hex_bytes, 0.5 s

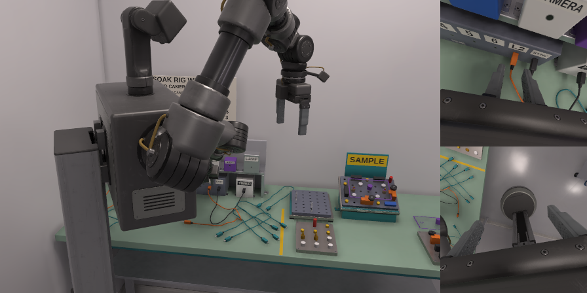R 197 325 1106, 0 100 0, 35 0 -94, 110. L -57 788 1742, 7 79 62, 99 0 -11, 30. Base. Camera 883, 0 33 94, 100 0 0

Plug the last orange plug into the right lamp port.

80080080080080080000069083B52AACC7D346EBA9800800800
